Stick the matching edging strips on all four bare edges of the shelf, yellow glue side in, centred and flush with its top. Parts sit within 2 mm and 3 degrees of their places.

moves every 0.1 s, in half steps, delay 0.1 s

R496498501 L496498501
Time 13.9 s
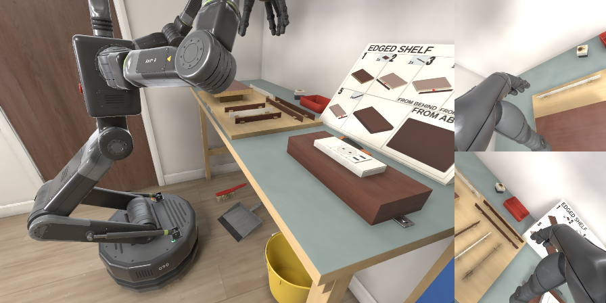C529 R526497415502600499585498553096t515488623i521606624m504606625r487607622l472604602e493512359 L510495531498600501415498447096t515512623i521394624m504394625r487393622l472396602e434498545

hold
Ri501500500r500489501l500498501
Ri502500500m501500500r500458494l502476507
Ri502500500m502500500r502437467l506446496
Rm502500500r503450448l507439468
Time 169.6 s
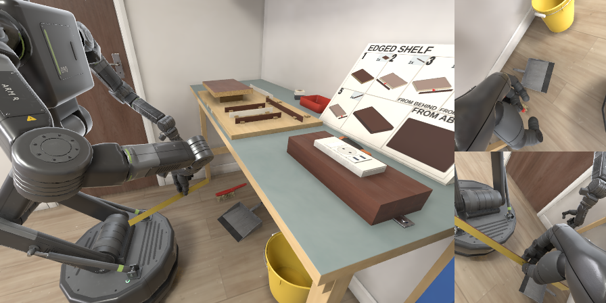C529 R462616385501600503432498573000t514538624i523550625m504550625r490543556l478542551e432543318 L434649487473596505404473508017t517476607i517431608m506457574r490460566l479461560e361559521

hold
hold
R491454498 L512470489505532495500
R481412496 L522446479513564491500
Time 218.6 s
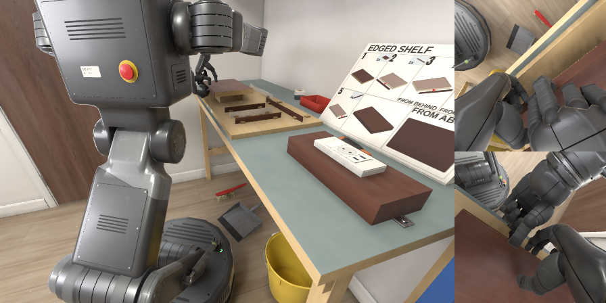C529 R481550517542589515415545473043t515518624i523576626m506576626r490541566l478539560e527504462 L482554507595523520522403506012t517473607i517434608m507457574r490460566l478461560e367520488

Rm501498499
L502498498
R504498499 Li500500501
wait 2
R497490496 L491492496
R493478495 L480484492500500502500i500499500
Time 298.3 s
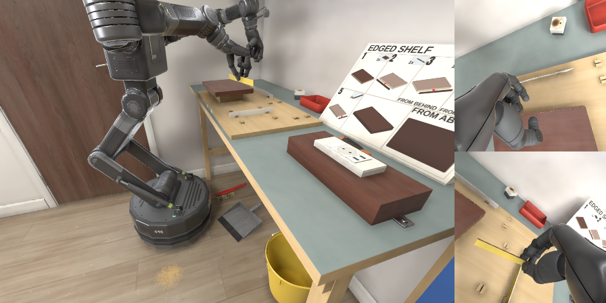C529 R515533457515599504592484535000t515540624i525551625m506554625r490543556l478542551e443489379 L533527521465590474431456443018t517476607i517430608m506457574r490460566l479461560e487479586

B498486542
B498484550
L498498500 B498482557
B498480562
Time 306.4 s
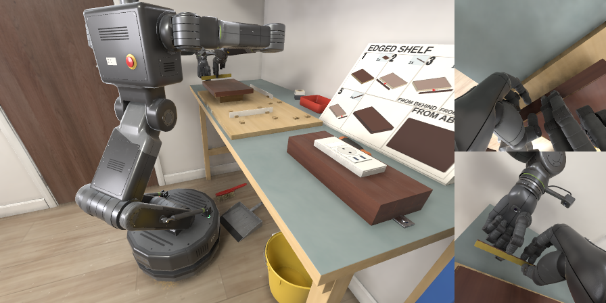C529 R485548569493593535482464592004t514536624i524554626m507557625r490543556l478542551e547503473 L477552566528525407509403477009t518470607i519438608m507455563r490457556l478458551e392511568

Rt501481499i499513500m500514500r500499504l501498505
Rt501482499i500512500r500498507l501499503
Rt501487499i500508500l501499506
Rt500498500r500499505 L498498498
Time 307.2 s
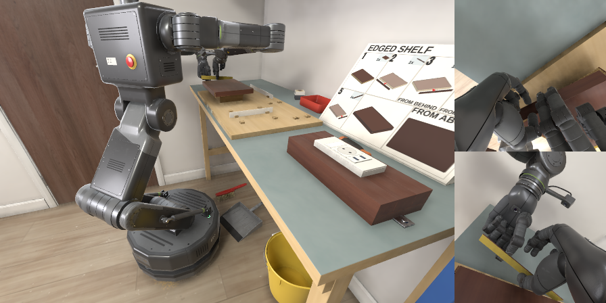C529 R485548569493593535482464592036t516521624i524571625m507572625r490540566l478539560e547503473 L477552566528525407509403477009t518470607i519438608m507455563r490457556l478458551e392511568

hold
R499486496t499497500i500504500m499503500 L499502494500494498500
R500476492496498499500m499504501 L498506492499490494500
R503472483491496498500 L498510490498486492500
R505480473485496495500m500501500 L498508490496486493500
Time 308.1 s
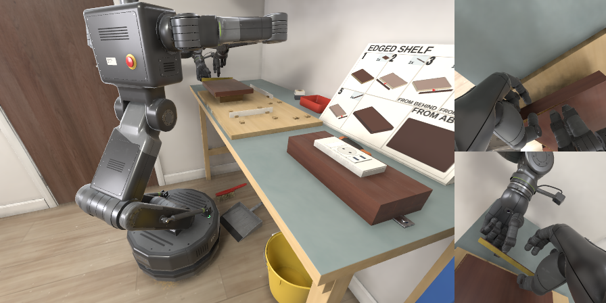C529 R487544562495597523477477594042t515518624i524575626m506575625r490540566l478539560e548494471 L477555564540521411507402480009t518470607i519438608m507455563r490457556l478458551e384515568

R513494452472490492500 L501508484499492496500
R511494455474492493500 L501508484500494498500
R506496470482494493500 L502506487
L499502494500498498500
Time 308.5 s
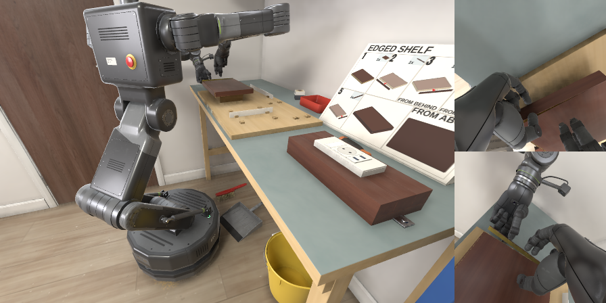C529 R490543552501600504470496595043t515518624i524575626m506575625r490540566l478539560e548487468 L478557561545519413505402481009t518470607i519438608m507455563r490457556l478458551e381518568

R499498496
L498498500
hold
hold
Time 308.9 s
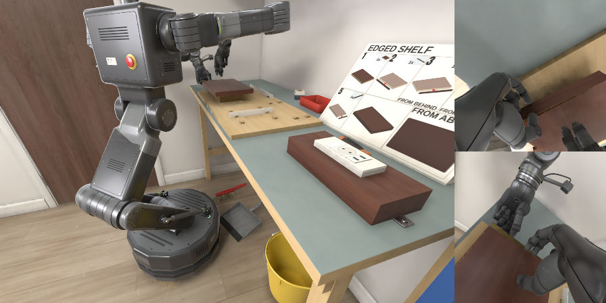C529 R491543551502600502469498595043t515518624i524575626m506575625r490540566l478539560e548487468 L478557561546519413504402481009t518470607i519438608m507455563r490457556l478458551e380518568

R495502517485500495500e483480538 L499498496
R493504534470500492500 L499498494500498500500
R487506548461500490500 L499500496500496500500
R487508546461500488500 L497502496500494500500
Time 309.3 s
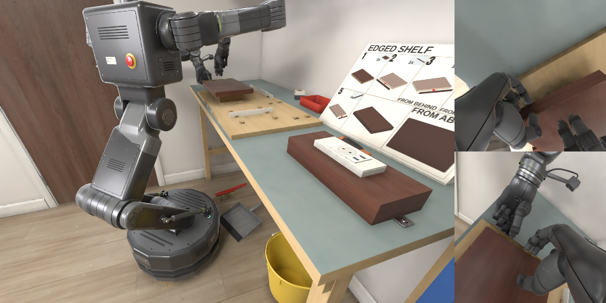C529 R490544556506599487469514594043t515518624i524575626m506575625r490540566l478539560e543483479 L479558560547519414505402481009t518470607i519438608m507455563r490457556l478458551e380518568

R489512535469500488500 L499498496500494500500
R490516522478500492500 L501498494
R495524507487500497500 L501498494500498500500
R498528500 L501498494
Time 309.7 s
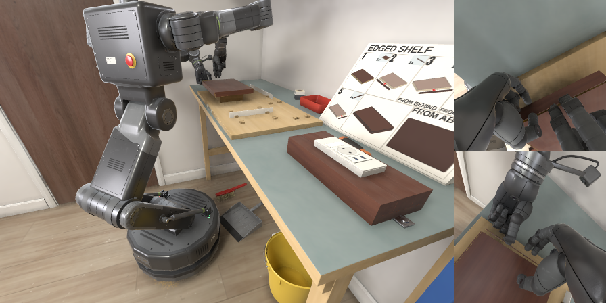C529 R488548561511595470470532590043t515518624i524575626m506575625r490540566l478539560e535483491 L479558560549519415505402481009t518470607i519438608m507455563r490457556l478458551e379518568

R501526496
R501520494
hold
R499502496
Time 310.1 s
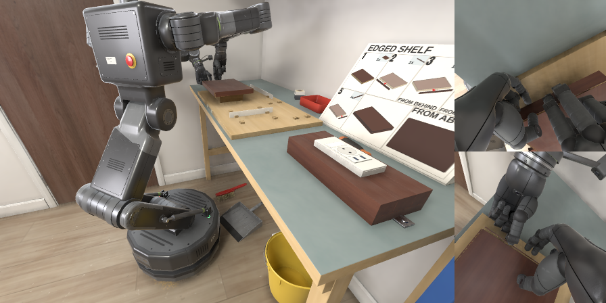C529 R489552560511594469470533590043t515518624i524575626m506575625r490540566l478539560e535485491 L479558560550519415505402481009t518470607i519438608m507455563r490457556l478458551e379518568

Lt499494497
hold
hold
hold
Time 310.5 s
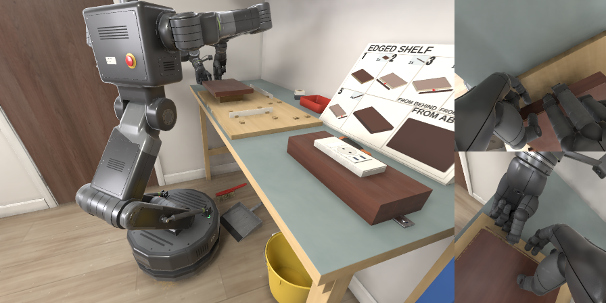C529 R489552560511595469470533590043t515518624i524575626m506575625r490540566l478539560e536485491 L479558560550519415505402481009t518470607i519438608m507455563r490457556l478458551e379518568

hold
R502498498
hold
hold
hold
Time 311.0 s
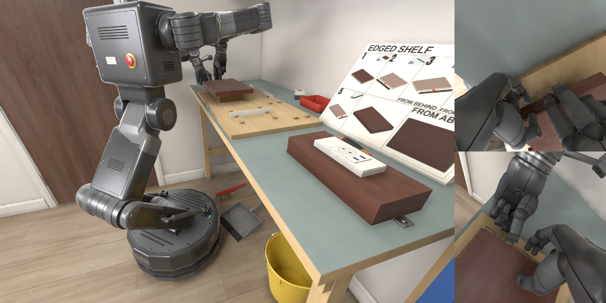C529 R489552560511595469470533590043t515518624i524575626m506575625r490540566l478539560e536485490 L479558560550519415505402481009t518470607i519438608m507455563r490457556l478458551e379518568

hold
L500496498500498502500
hold
L498494498498498502500
hold
L498496498498498502500
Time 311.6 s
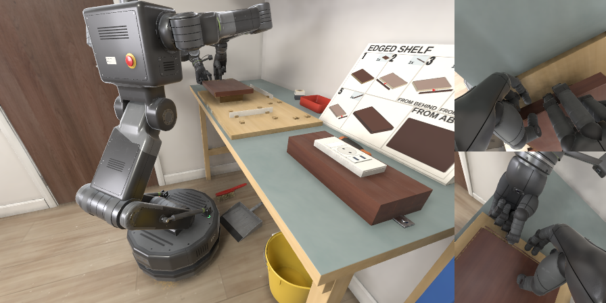C529 R489552560511595469470533590043t515518624i524575626m506575625r490540566l478539560e536485490 L479558560550519416507402482009t518470607i519438608m507455563r490457556l478458551e379518568

L500496498500500502500
hold
hold
hold
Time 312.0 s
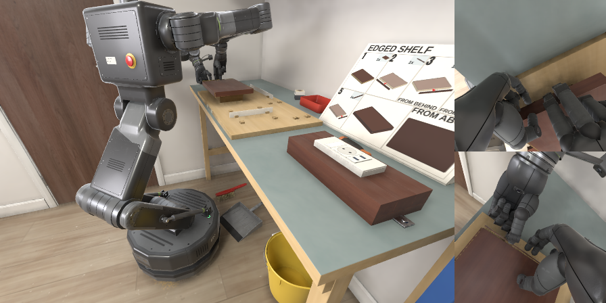C529 R489552560511595469470533590043t515518624i524575626m506575625r490540566l478539560e536485490 L479557560550519416508402482009t518470607i519438608m507455563r490457556l478458551e379518568

L498500498
R498496498
R499496496 L499502496
hold
R501496494 L501500494
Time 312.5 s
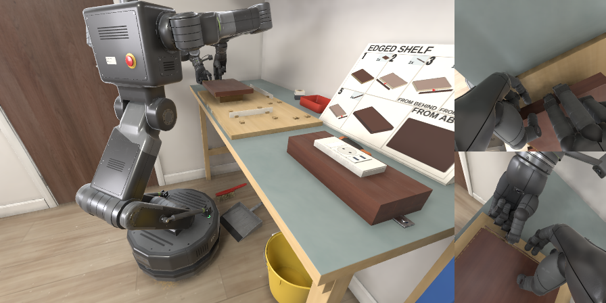C529 R489552560511595469470533590043t515518624i524575626m506575625r490540566l478539560e536485490 L479558560550519416508402482009t518470607i519438608m507455563r490457556l478458551e379518568

hold
R499498494
R499498496
hold
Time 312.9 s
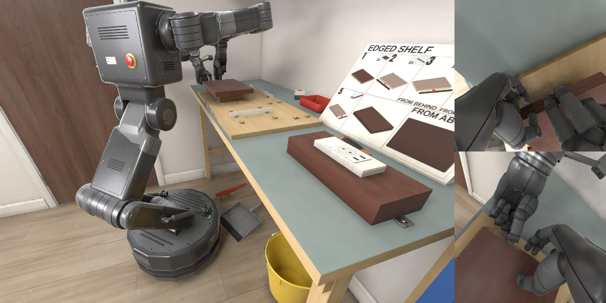C529 R489552559511595469470533590043t515518624i524575626m506575625r490540566l478539560e536485490 L479558559550519416508402482009t518470607i519438608m507455563r490457556l478458551e379518568

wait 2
R499498496
R501498494
hold
R501498496
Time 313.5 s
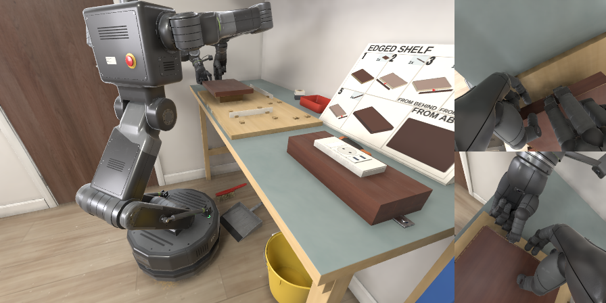C529 R489552559511595469470533590043t515518624i524575626m506575625r490540566l478539560e536485489 L479558559550519416508402482009t518470607i519438608m507455563r490457556l478458551e379518568

R499498496
hold
R499498496
R501498496
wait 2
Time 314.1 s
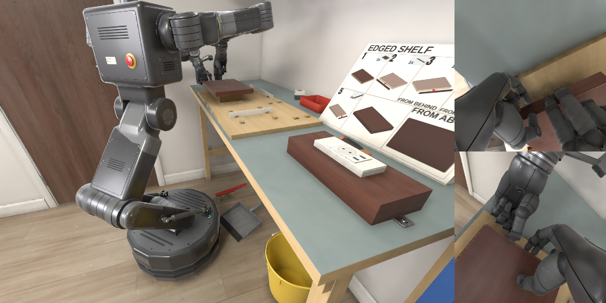C529 R489552558511595470471532590043t515518624i524576626m506576625r490540566l478539560e537485489 L479558559550519416508402482009t518470607i519438608m507455563r490457556l478458551e379518568

Ri499499500
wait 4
R499498496i500498499
hold
hold
hold
Ri500498500m500498500
hold
Ri500497500
hold
Ri500497500
Lt500496498i500507496
Lt500498499i500503499
Ri500497500 Lt500501500i500499500
Rm500498500 Lt500502500
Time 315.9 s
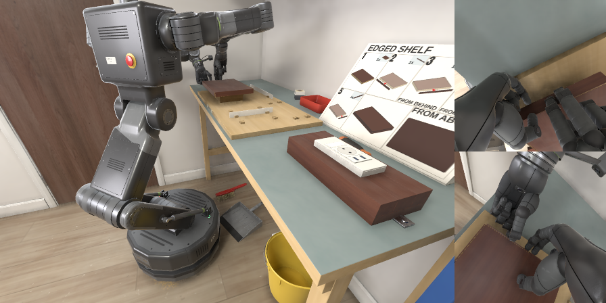C529 R489552558511595470471532590043t515518624i524576625m506576625r490540566l478539560e537485489 L479558559550519416508402482009t518470607i518438609m507455563r490457556l478458551e379518568

Lt500503501i500498500
Lt500503501i500497500
Lt500501500i500497500m500501505r500502503l501502503
Lt500500499m500502507r500501503l501503504
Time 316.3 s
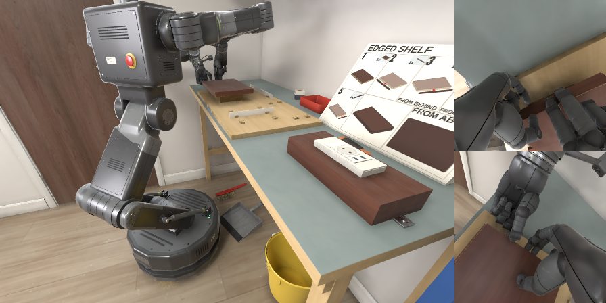C529 R490552558511595469471533590043t515518624i524575625m506576626r490540566l478539560e537485489 L479558559550519416508402482013t518473608i518435609m507455563r490457556l478458551e379518568

R499498496 Li499499499m500502507r500502506l500501503
Lm499500506r500501504l500501502
Lm499500505l500500502
Ri499498500 Lr500500502
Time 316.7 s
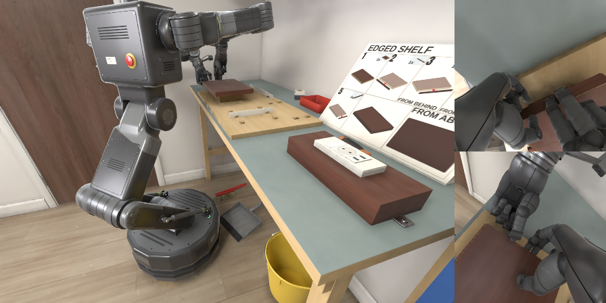C529 R490552558511595470471532590043t515518624i524575626m506576626r490540566l478539560e537485489 L479558559550519416508402482013t518473607i517434608m506457572r490459562l478460555e379518568

Lr500500502l500500502
Lr500500502
R500498498496500499500 Lr500500502l500500502
R500496498489500496500m500498499 Lr500500502
R498496500482500493500
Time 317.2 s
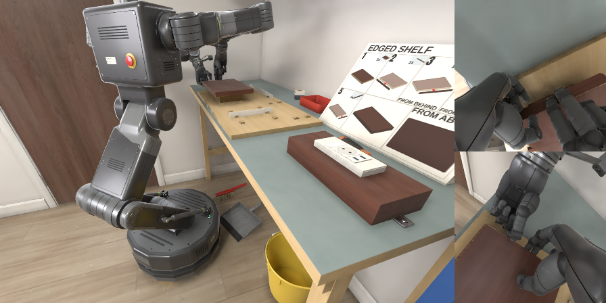C529 R490552558512594468471534589043t515518624i523576626m506576626r490540566l478539560e536485490 L479558559550519416508402482013t518473607i517433608m506457574r490459565l478460558e379518568

R498496500480500494500 Ll501500501
R500496498483500495500
R501498494i500498499
Ll500501501
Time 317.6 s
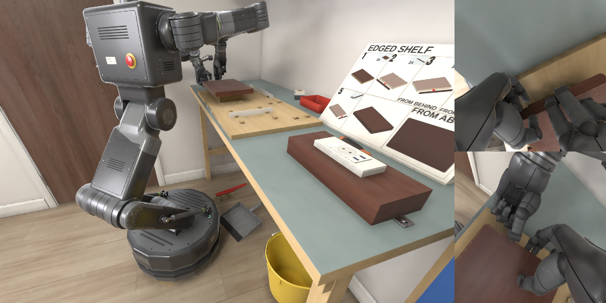C529 R489551558515590459472544585043t515518624i523576626m506576625r490540566l478539560e533484494 L479558559550519416508402482013t518473607i517433608m506457574r490459566l479460559e379518568

R501498494500500498500
R501498494i500496500
hold
hold
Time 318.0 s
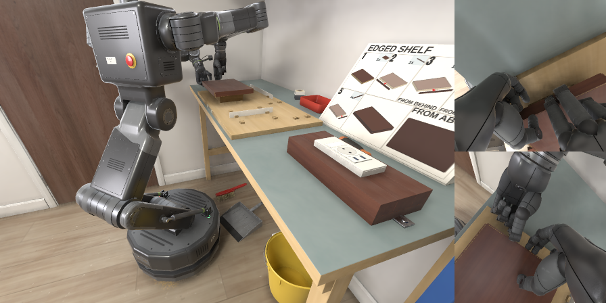C529 R489551558515589458472545585044t515518624i524577625m506577625r490540566l478539560e532484494 L479558559550519416508402482013t518473607i517433608m506457574r490459566l478461560e379518568

R500490500 L495494507
R498480502i500495499m500496500 L491488514
R496462503 L485474517505498503500
R497446496504500501500t500497500i500499500m500500499 L485460515509500504500
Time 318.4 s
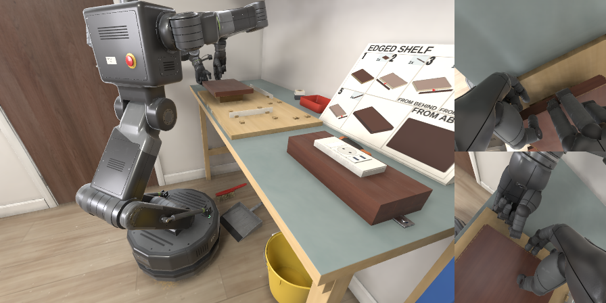C529 R489549559515589457472545585042t515518624i524575625m506575625r490540566l478539560e532483495 L478557561550520416508402482013t518473607i517433608m506457574r490459566l478461560e379518568

R501432484511500504500t500494500i500507500m500506500 L484446511511500506500
R508428468517500505500i500508500m500508500 L486436509512500508500t499503500i499497500
R514430450524500507500i500506500 L482424504514500509500t499508500i499492500
R518436437531500510500 L480416500514500507500t498512503i498487503e488442511
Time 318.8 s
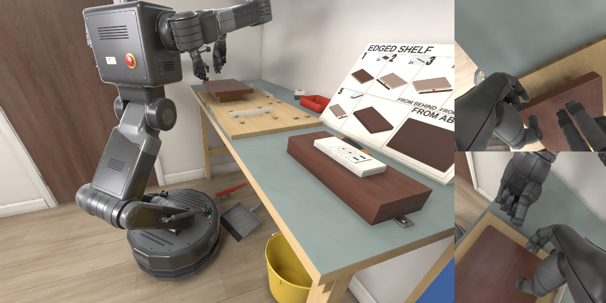C529 R490537555514593465471538588053t515513624i524580625m506580625r490540566l478539560e535478489 L475547564550528418513404475015t517475607i517432608m506457574r490459566l478461560e377511570

R522442428535500511500 L470414494t498511505i498488505e475444509
R523446424539500512500i500501500 L462420492503500504500t499508504
R521448422539500512500 L470446492t499504502
R518452427535500511500
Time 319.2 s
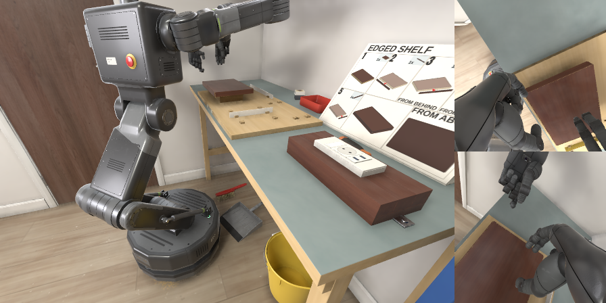C529 R495525541505600492469509595055t515512624i524582625m506582625r490540566l478539560e549478461 L469531563549534420516406470035t515488611i515418613m506457574r490459566l478461560e371500572

R512468451524500507500 L498496498
R506486478 L500498500
R497498496500500502500
hold
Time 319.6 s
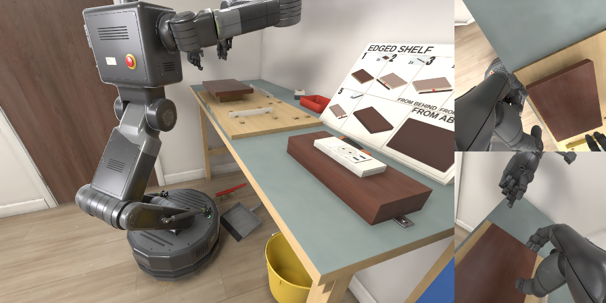C529 R497521535502600503469498595055t515512624i524582625m506582625r490540566l478539560e552481450 L469530563548534419516406470036t515488612i515418613m506457574r490459566l478461560e371500572

hold
hold
hold
L497498496
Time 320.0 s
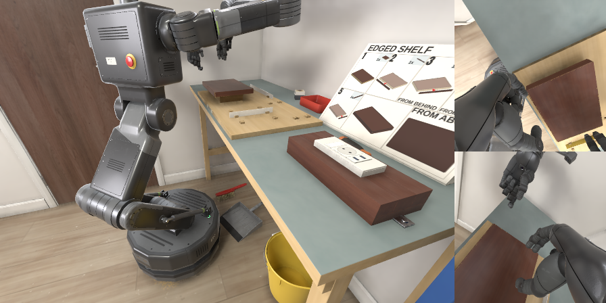C529 R496521535501600502469498595055t515512624i524582625m506582625r490540566l478539560e552481450 L468530563548534419516406470036t515488612i515418613m506457574r490459566l478461560e371500572

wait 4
L498496498
hold
hold
hold
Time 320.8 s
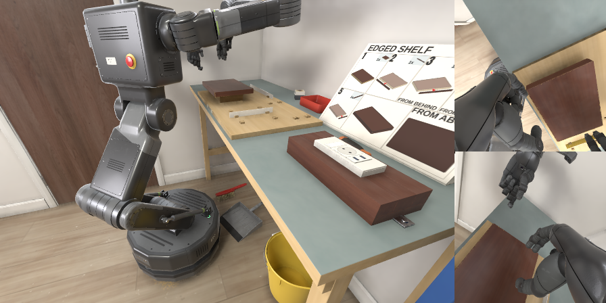C529 R496521535501600502469499595055t515512624i524582625m506582625r490540566l478539560e552481450 L468530563548534419516406470036t515488612i515418613m506457574r490459566l478461560e371500572

hold
hold
hold
hold
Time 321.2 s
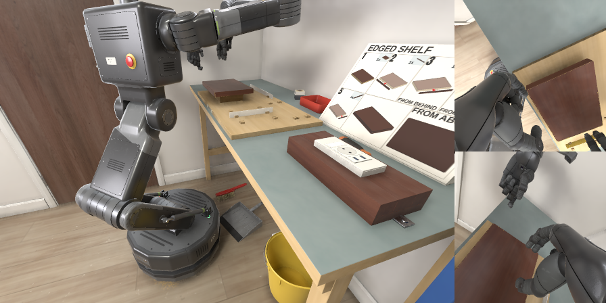C529 R496521535501600502469499595055t515512624i524582625m506582625r490540566l478539560e552481450 L468530563548534419516406470036t515488612i515418613m506457574r490459566l478461560e371500572

hold
hold
hold
hold
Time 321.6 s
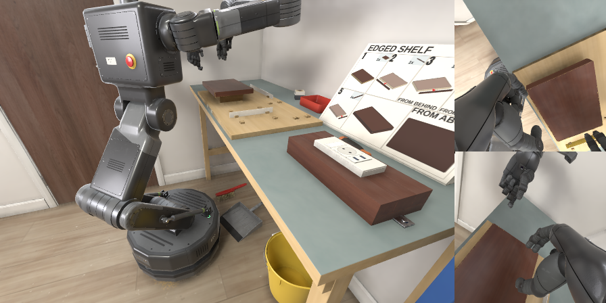C529 R496521535501600502469499595055t515512624i524582625m506582625r490540566l478539560e552481450 L468530563548534419516406470036t515488612i515418613m506457574r490459566l478461560e371500572

done
